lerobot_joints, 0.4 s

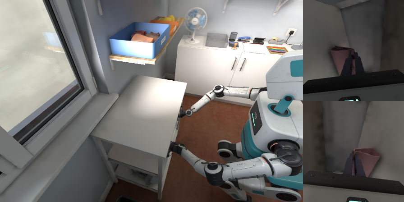R joints 69 24 -108 63 -35 -34 40, 759 -119 573, 94 25 -21, -21 -6 -98, 8. L joints 70 23 -111 66 -32 -39 39, 749 119 572, 95 -22 -21, 20 -4 98, 10. Torso joints 73. Base. Camera 485 739 1545, 28 -70 -66, -94 -35 -2
{"right_j1.pos": 69.4, "right_j2.pos": 23.7, "right_j3.pos": -108.4, "right_j4.pos": 63.3, "right_j5.pos": -35.3, "right_j6.pos": -33.5, "right_j7.pos": 40.4, "right_grip.pos": 6, "left_j1.pos": 70.2, "left_j2.pos": 23.5, "left_j3.pos": -110.9, "left_j4.pos": 66.3, "left_j5.pos": -31.6, "left_j6.pos": -38.8, "left_j7.pos": 39.2, "left_grip.pos": 8, "t1.pos": 73.3, "forward.pos": 0.0, "left.pos": 0.0, "turn_left.pos": 0.0}

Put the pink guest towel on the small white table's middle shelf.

{"right_j1.pos": 67.1, "right_j2.pos": 25.0, "right_j3.pos": -110.0, "right_j4.pos": 66.5, "right_j5.pos": -38.2, "right_j6.pos": -37.6, "right_j7.pos": 42.5, "right_grip.pos": 4, "left_j1.pos": 67.4, "left_j2.pos": 24.9, "left_j3.pos": -111.1, "left_j4.pos": 69.7, "left_j5.pos": -33.7, "left_j6.pos": -42.5, "left_j7.pos": 39.0, "left_grip.pos": 4, "t1.pos": 73.9, "forward.pos": 0.1, "left.pos": 0.0, "turn_left.pos": 0.0}
